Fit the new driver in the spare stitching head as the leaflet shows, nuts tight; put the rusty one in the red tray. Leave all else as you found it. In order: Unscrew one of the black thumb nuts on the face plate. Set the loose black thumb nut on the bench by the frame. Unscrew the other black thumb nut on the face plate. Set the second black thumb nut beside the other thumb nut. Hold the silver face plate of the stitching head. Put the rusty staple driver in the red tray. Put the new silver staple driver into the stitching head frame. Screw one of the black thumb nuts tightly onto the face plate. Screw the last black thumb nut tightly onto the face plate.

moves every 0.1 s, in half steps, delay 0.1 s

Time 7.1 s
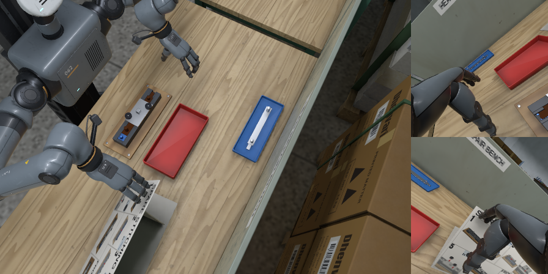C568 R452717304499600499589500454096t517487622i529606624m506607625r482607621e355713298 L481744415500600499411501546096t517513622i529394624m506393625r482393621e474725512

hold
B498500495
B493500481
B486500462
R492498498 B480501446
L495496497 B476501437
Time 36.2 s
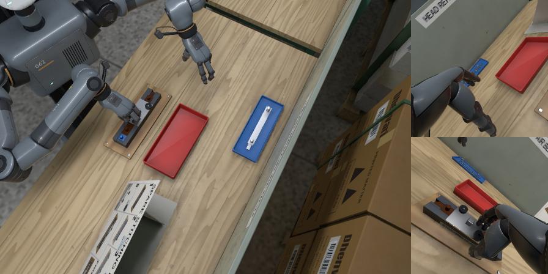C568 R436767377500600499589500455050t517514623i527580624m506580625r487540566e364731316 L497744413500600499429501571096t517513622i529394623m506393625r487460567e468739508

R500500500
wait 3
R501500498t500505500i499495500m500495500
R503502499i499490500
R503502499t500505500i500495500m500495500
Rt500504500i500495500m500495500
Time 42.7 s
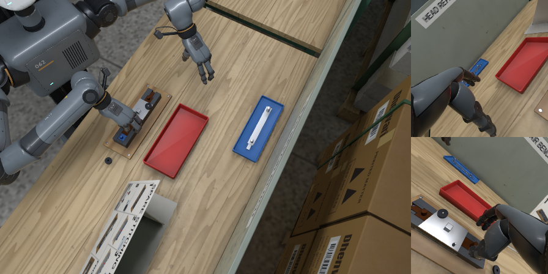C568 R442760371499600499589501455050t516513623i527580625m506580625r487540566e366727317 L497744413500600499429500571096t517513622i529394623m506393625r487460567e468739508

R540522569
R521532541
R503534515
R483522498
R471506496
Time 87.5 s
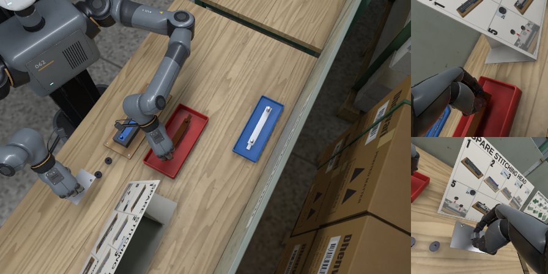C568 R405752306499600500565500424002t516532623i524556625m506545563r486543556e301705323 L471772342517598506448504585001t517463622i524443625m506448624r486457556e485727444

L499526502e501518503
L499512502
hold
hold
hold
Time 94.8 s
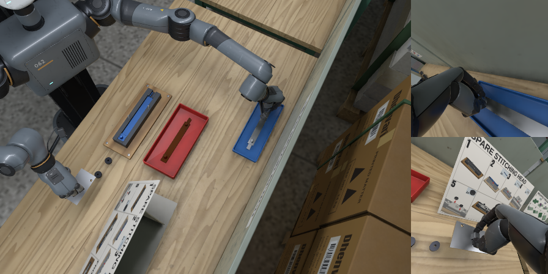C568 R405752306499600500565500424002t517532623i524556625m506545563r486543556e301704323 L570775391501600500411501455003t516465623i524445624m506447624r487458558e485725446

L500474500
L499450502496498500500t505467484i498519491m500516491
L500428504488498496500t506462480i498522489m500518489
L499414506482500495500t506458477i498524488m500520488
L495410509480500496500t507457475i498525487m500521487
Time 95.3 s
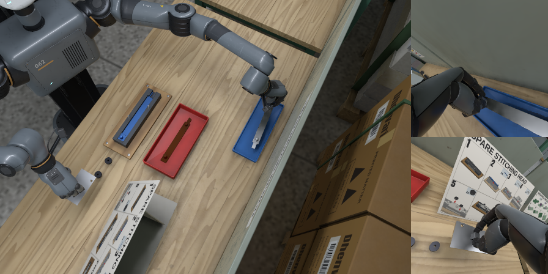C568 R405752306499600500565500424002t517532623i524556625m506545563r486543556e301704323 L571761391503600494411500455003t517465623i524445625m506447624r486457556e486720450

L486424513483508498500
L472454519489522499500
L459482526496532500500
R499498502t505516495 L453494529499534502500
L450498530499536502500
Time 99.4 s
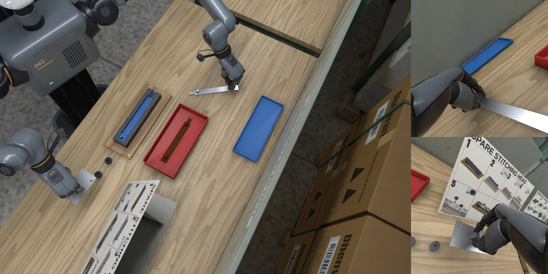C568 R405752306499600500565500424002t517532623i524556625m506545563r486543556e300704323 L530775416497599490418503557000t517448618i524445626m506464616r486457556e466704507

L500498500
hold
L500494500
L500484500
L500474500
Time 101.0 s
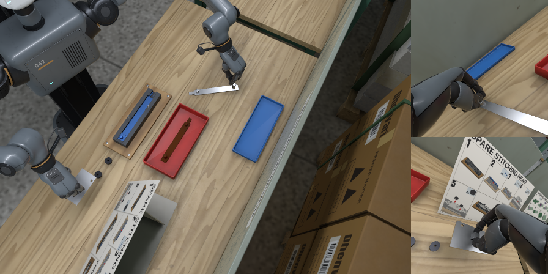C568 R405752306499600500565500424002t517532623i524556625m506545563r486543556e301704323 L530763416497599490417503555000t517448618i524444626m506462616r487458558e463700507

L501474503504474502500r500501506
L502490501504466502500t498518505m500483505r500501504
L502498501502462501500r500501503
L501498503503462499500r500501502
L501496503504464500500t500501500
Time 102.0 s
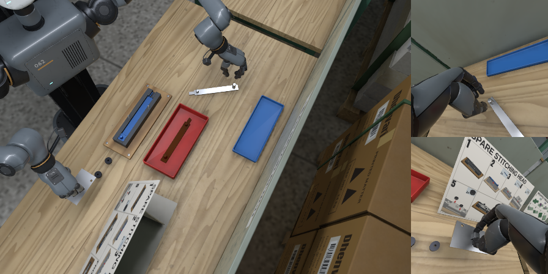C568 R405752306499600500565500424002t517532623i524556625m506545563r486543556e301704323 L532758417500600494400500495019t517471624i525436625m506436624r487460567e471709502

L502500501504464500500
L501502503504464502500
L501504503504464502500
L502504501504464500500
L500502500504464500500
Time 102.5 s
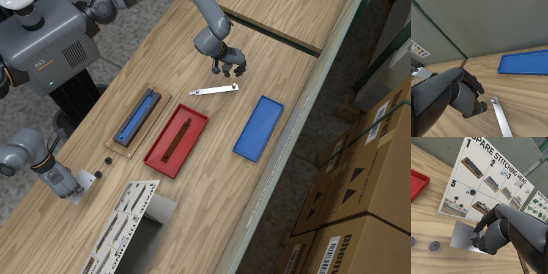C568 R405752306499600500565500424002t517532623i524556625m506545563r486543556e301704323 L533759418501600497408500462019t517471624i525436625m506436624r487460567e477715494

L501504503504464502500
L503508504504466502500
L503516504502470501500
L503530504503482499500
L501538503
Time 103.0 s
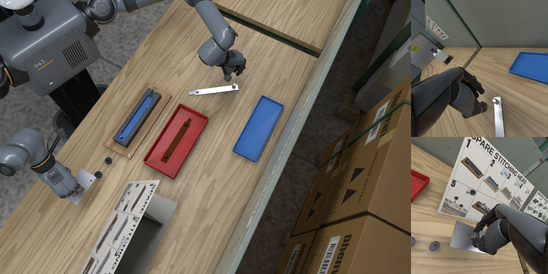C568 R405752306499600500565500424002t517532623i524556625m506545563r486543556e300704323 L534762419501600500423500436019t517471624i525436625m506436624r487460567e481720487

L501526503500500500500
hold
hold
hold
hold
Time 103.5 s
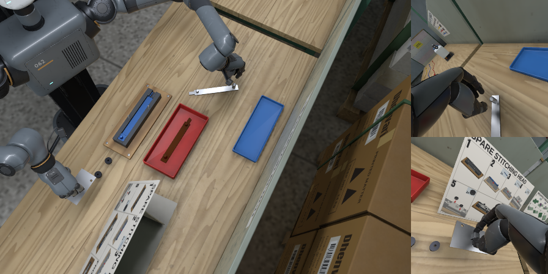C568 R405752306499600500565500424002t517532623i524556625m506545563r486543556e300704323 L535766419501600500424501435019t517471624i525436625m506436624r487460567e481721487

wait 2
L505510496
L511524492500502500500
L513536489
L512540490500502500500
L507532495
L504520497
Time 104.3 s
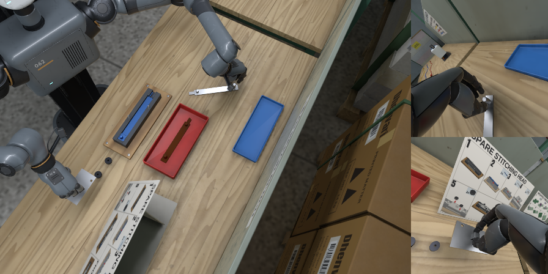C568 R405752306499600500565500424002t517532623i524556625m506545563r486543556e300704323 L537774417500600500423501436019t517471624i525436625m506436624r487460567e482725484

L500510500
hold
hold
hold
L500500500t500494500i500505500m500505500
L500502500
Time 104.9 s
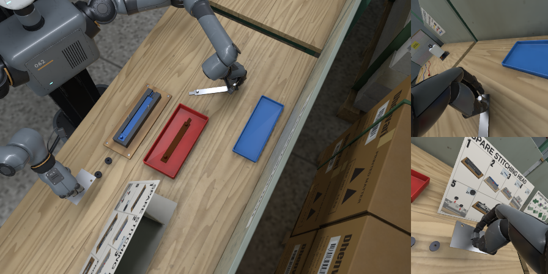C568 R405752306499600500565500424002t517532623i524556625m506545563r486543556e300704323 L538776417501600500423501436017t517470624i525437625m506437625r487460567e482725484

Lt500494500i500505500m500505500
Lt500499500i500505500m500505500
Li500505500m500505500
Li500501500m500505500
Lt501489497i500505498m500503498
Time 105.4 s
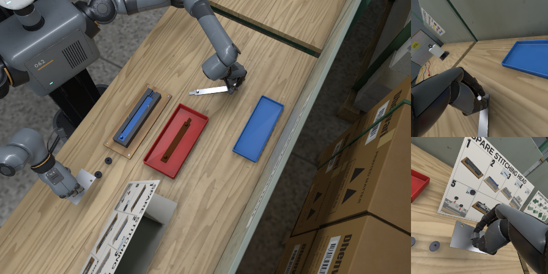C568 R405752306499600500565500424002t517532623i524556625m506545563r486543556e300704323 L538776417501600500423501436008t517467624i524443625m506443625r487460567e482725484

Lt504470488i499513494m500511493r500500497
Lt505464482i499517492m500514491
L499496502t505466484r500500497
L501480503i499517493m500515492r500500497
L501460503502500501500m500516491r500500497
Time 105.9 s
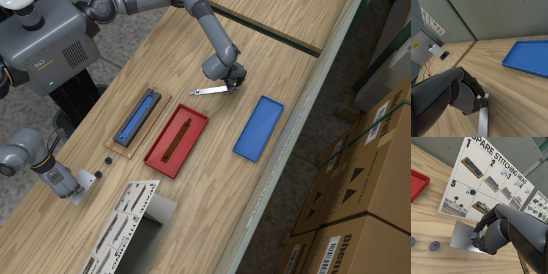C568 R405752306499600500565500424002t517532623i524556625m506545563r486543556e301704323 L538775417501600500423501436003t517463623i524443624m506444624r487460563e482725484

L500434500503500506500t505466482i498519492m500517490r500500497
L498414495507502513500t505464480i498520491m500518489r500500497
L490412490509506514500t507459476i498521489m500520488
L476426485510512512500t508456472i498523488m500522486r500499498e503466481
L456452477507522508500r500499498e497460496
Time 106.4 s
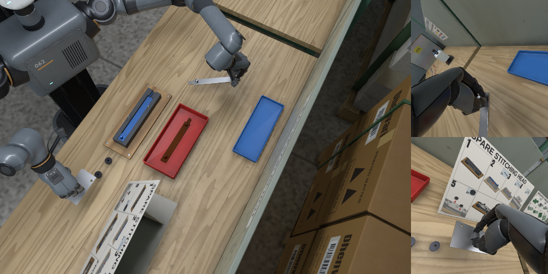C568 R406752306499600500565500424002t517532623i524556625m506545563r486543556e301704323 L535756415492599507420498440002t516463623i524445624m506444624r487459559e483718480

L440476468503532504500e494468508
L433492464499536502500t509457473r500499499e493484512
L431496463499536502500
L431496463499536502500
L428496464501538503500
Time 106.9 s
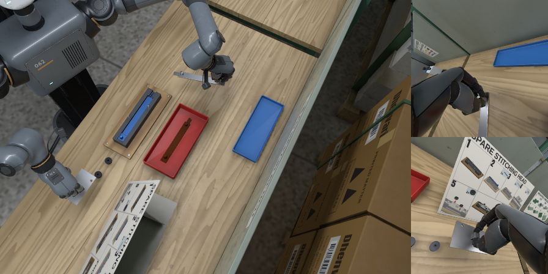C568 R405752306499600500565500424002t517532623i524556625m506545563r486543556e301704323 L517753406495599510405498468002t516463623i524445624m506444624r487458557e482713482

L426494465501538503500
L428494464499536502500
L428494464499536502500
L430494465501538503500
L429494463501538503500
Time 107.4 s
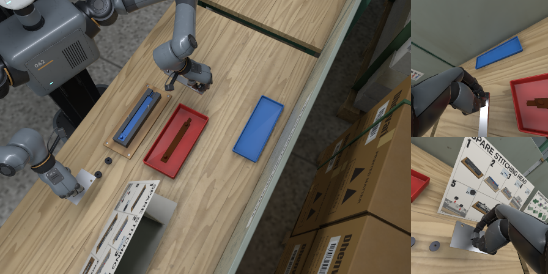C568 R405752306499600500565500424002t517532623i524556625m506545563r486543556e301704323 L497752396498599512400498503002t516463623i524445624m506444624r487458557e482713481

L429492463501536503500
L429492463500536500500
L431494463500536500500
L435494465502538501500
L438494467502538501500
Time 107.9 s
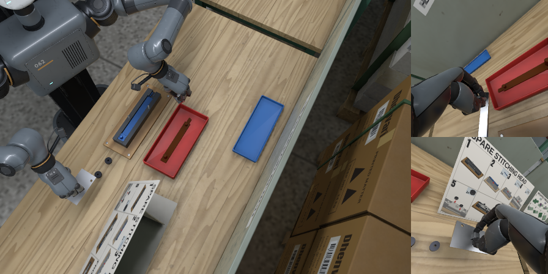C568 R405752306499600500565500424002t517532623i524556625m506545563r486543556e301704323 L478751386503599512407498537002t516463623i524445624m506444624r487458557e484714475

L443496472502536496500
L449498477503534495500
L450498478505536496500
L450498478505536496500
L451498476504536493500
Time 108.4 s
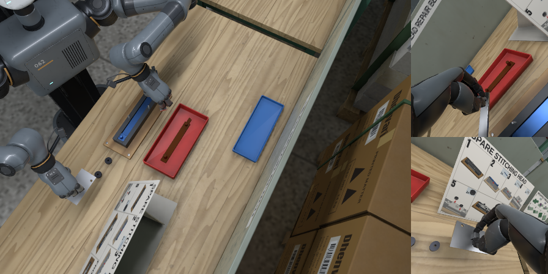C568 R405752306499600500565500424002t517532623i524556625m506545563r486543556e301704323 L465750380511599512423500563002t516463623i524445624m506444624r487458557e485714470

L452498475504536493500
L453498477503536495500
L454498480503536495500
L452500479504536493500
L453500477504536493500
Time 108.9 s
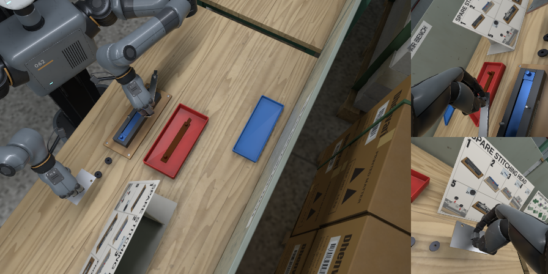C568 R405752306499600500565500424002t517532623i524556625m506545563r486543556e301704323 L451751374522597509451503587002t516463623i524445624m506444624r487458557e486715461

L451500476504536493500
L451500476504536493500
L453500477504536493500
L456500481503536495500
L461504484503532495500t510457472i498522489r500499499
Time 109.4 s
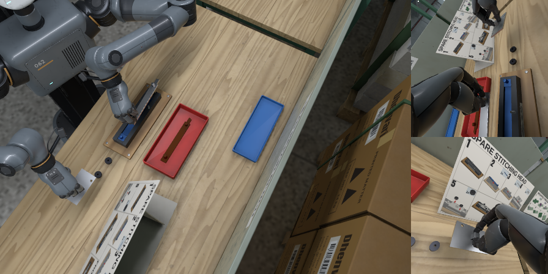C568 R405752306499600500565500424002t517532623i524556625m506545563r486543556e301704323 L440751368530595503480503598002t516463623i524445624m506444624r487458557e486716454

L468510488503526495500
L481522492502514496500
L490530497
L497520501
L499506502502500501500
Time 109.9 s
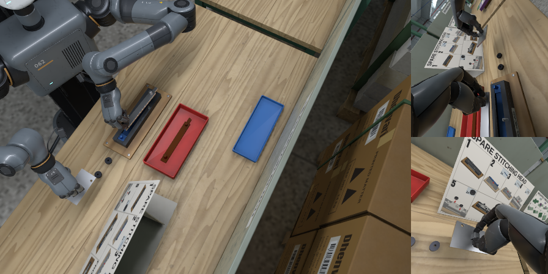C568 R405752306499600500565500424002t517532623i524556625m506545563r486543556e301704323 L434757366533594500496502600002t517463623i524444624m506444624r486457556e486719449

hold
hold
hold
hold
hold
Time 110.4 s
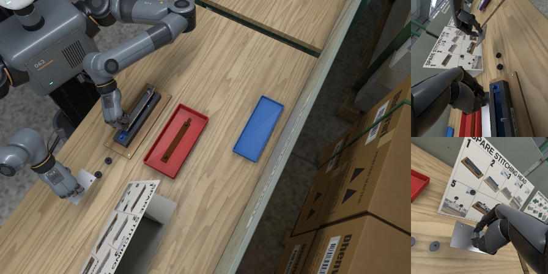C568 R405752306499600500565500424002t517532623i524556625m506545563r486543556e301704323 L434757366532595500496501600002t518462623i524444624m506445624r486457556e486719450

hold
Lt507457473
hold
L500498500501500498500
hold
L499498502504500497500
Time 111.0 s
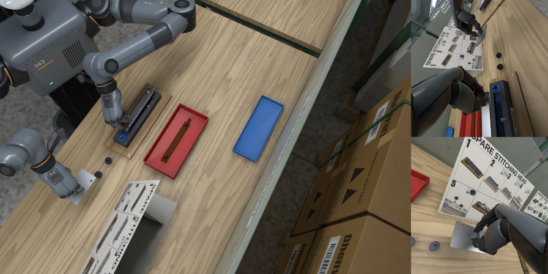C568 R405752306499600500565500424002t517532623i524556625m506545563r486543556e300704323 L434757366533594500496501600002t518462623i524444624m506445624r486457556e486719449

L492504498511502492500
L487510495517504489500
L488518496514502491500
L494524499
L499522502501500498500
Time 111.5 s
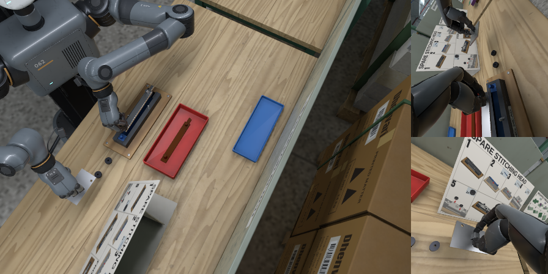C568 R405752306499600500565500424002t517532623i524556625m506545563r486543556e301704323 L433760365538592508497493600002t518462623i524444624m506445624r486457556e484718442

L499520502
L500516500
L498514499
L500510500
L499506502
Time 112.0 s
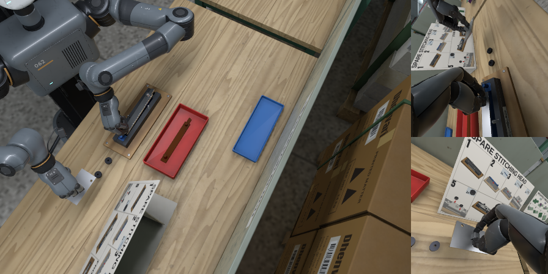C568 R405752306499600500565500424002t517532623i524556625m506545563r486543556e301704323 L433765365538592508497493600002t518462623i524444624m506445624r486457556e484720442

L499504502
L498504499
L497502501t506458474
hold
L496498503
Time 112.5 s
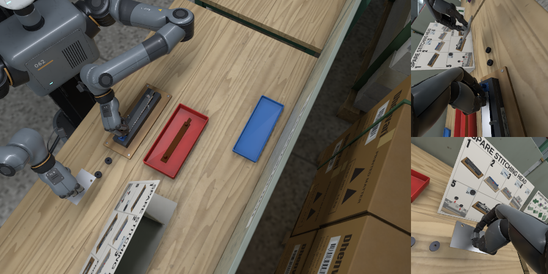C568 R405752306499600500565500424002t517532623i524556625m506545563r486543556e301704323 L433767365538592508497493600002t518463623i524444624m506445624r486457556e484721442

L494498503
hold
L495500502
L495500502
hold
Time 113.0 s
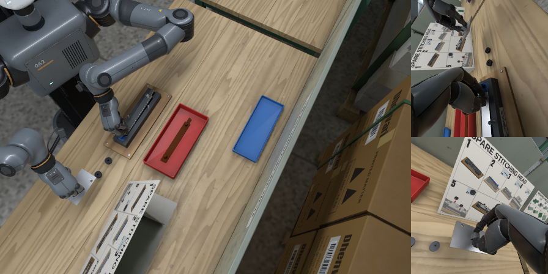C568 R406752306499600500565500424002t517532623i524556625m506545563r486543556e301704323 L432767366539592508497493600002t517462623i524444624m506445624r486457556e484721442

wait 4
Lt506458474m500522485
hold
hold
L498500504505502507500
L500502504510502515500
L502504501512502520500
L501504498510500519500
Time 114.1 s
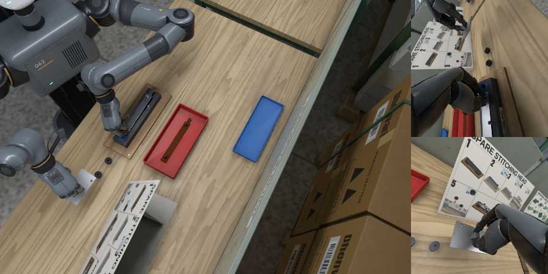C568 R406752306499600500565500424002t517532623i524556625m506545563r486543556e301704323 L432767366533594511498489599002t518463623i524444624m506444624r486457556e485722444

L499500497509500516500
L499500497508500515500
L498500499503500511500
L496502503497500505500
L495502504495500504500
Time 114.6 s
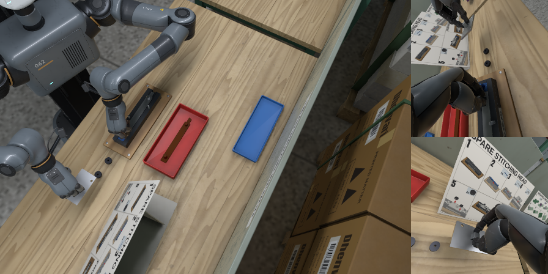C568 R406752306499600500566500424002t517532623i524556625m506545563r486543556e301704323 L433767365520597515499485599002t518463623i524444624m506445624r486457556e485724447

L497502505495500504500
L497502505495502504500t505458474
L497502505496502503500
hold
L496502503499500502500
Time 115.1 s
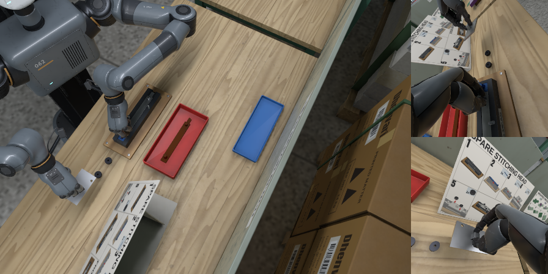C568 R405752306499600500565500424002t517532623i524556625m506545563r486543556e300704323 L433768365518598510500490599002t517462623i524443624m506445624r486457556e486725450

hold
hold
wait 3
Lt501477490i499512495m500512493
Lt500501500i500501500m500501500
Li500499500m500499500
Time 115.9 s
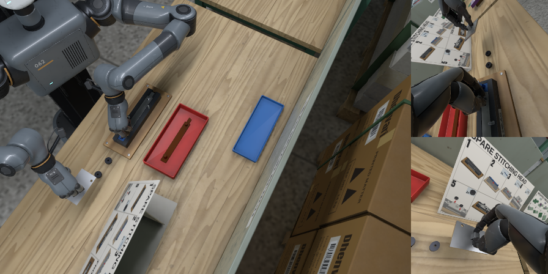C568 R405752306499600500565500424002t517532623i524556625m506545563r486543556e300704323 L433768365517598509500491600003t517463623i524443624m506444624r486457556e486725451

L498498504t500501500i500499500m500499500
L497482505t500501500i500498500m500498500
L502462508500498500500t500502499i500498499m500498499
L519452515497492501500t500506499i501494499m500495499r500501504
L542456522496482503500t500505500i501495500m500495499r500503506
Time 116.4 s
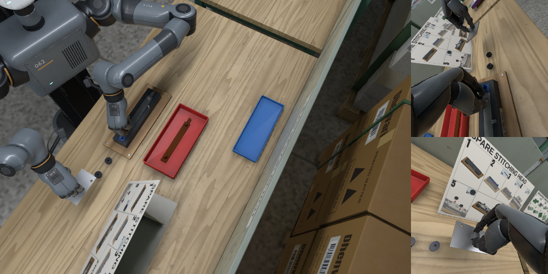C568 R405752306499600500565500424002t517532623i524556625m506545563r486543556e300704323 L434762366517598509499491600010t518466623i525440624m506440624r486457556e486722453

L565472532496472503500t499503501i500498501m500497501r500502507
R503498504 L582486541496466503500r500501506
R509498521 L588494544494464503500i500501500r500500504
R520498543 L587494546494464503500r500500503
R536498569 L585492545494464503500
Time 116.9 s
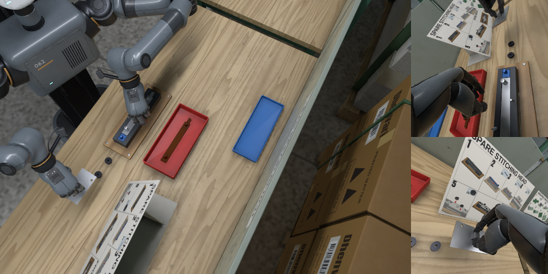C568 R407752309499600500565500424002t517532623i524556625m506545563r486543556e303705321 L453757375511599508471495596018t517470624i525437625m506436625r487460566e485717475

R548498589 L588492544494464503500
R554500599 L588494544496464503500
R553500601 L588494544496462503500
R552498598 L588494544494464503500
R551498600e613496487 L588494544494464503500
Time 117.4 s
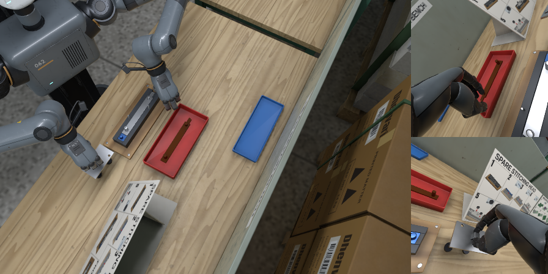C568 R420752333499600500565500424002t517532623i524556625m506545563r486543556e327708313 L477755386506600506441498580018t517470624i525437624m506436625r487460567e477711493

R551496600 L585494545495464502500
R550496599 L585494545495462502500
R548496598 L583494544494464503500
R548496598 L580496542494466503500
R548496598 L563496535496472500500
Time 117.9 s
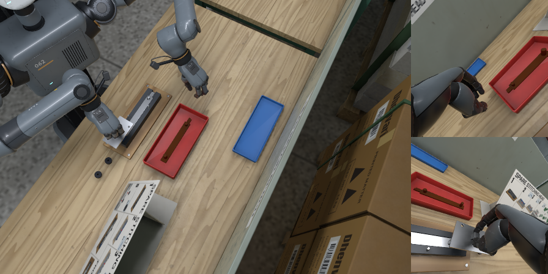C568 R434752359499600500565500424002t517532623i524556625m506545563r486543556e359705316 L500753398501600502417500556018t517470624i525437624m506436625r487460567e470706501

R549500596 L543494525498480499500
R544510584 L520496513
R536522569501498498500 L505498503498498499500
R519534537 L500500500
R505540512 L498500499500500500500
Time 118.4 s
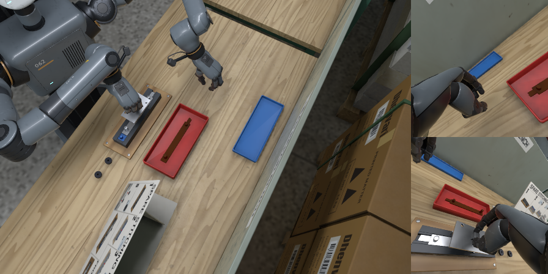C568 R445755382499600499566500425002t517532623i524556625m506545563r486543556e380706327 L508752402501600499411501546018t517470624i525437624m506436625r487460567e469705503

R499528497
hold
hold
hold
hold
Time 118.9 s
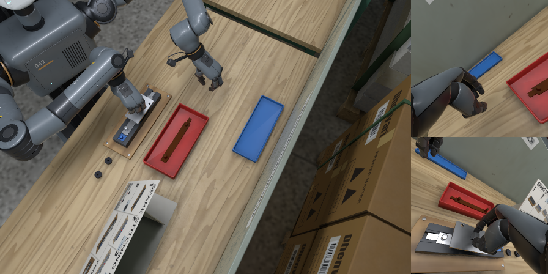C568 R446760382499600500566500425002t517532623i524556625m506545563r486543556e380707327 L508753402500600500411501546018t517470624i525437624m506436625r487460567e469705502

hold
hold
Rt505516495
hold
hold
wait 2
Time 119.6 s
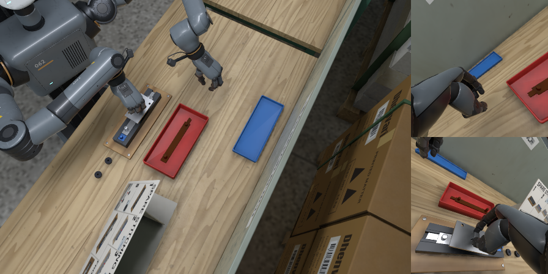C568 R446760382499600500566500425002t517532623i524556625m506545563r486543556e380707327 L508753402500600500411501546018t517470624i525437624m506436625r487460567e469705502

L498500499
hold
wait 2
R497498501493496501500
R493498501481490501500
R492500502480488503500
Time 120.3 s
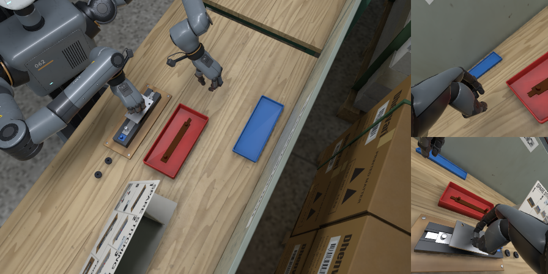C568 R445760381499600493568496427002t517532623i524556625m506545563r486543556e381706328 L508753402500600500411501546018t517470624i525437624m506436625r487460567e469705502

R495504502488492501500
R497506501
R498506499500500500500
R498508499
R499510502
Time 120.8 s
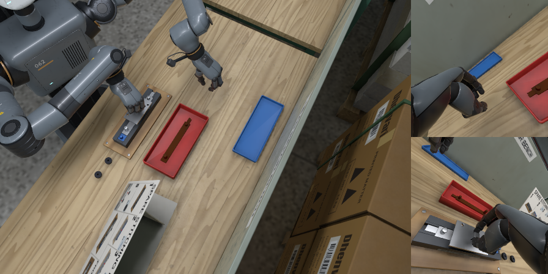C568 R444762381499599488571493430002t517532623i524556625m506545563r486543556e382705329 L508753402500600500411501546018t517470624i525437624m506436625r487460567e469705502

R499510502
R497508501
R497506501
R500506500t503515495i499486494
R500506500
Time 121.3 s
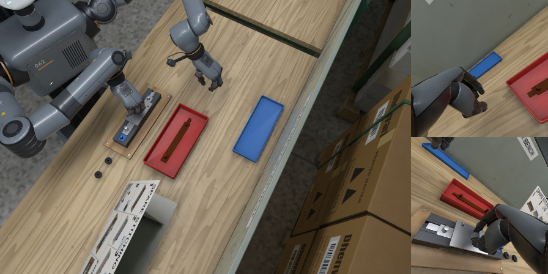C568 R444765381498599488571493430002t517532623i524556625m506545563r486543556e382706329 L508753402500600500411501546018t517470624i525437624m506436625r487460567e469705502

R499506502
R499504502
R500502500
R500502500
hold
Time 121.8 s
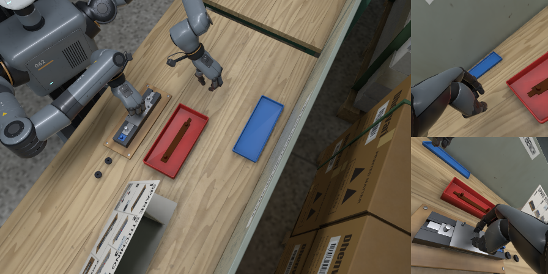C568 R444766382498599488571493430002t517532623i524556625m506545563r486543556e382707329 L508753402500600500411501546018t517470624i525437624m506436625r487460567e469705502

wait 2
Rt501508498i499492497
R497496501t501500500i500499500
Rt500499500i500501500
R497494501t500498500i500501500
R498484499t500498500i500501500
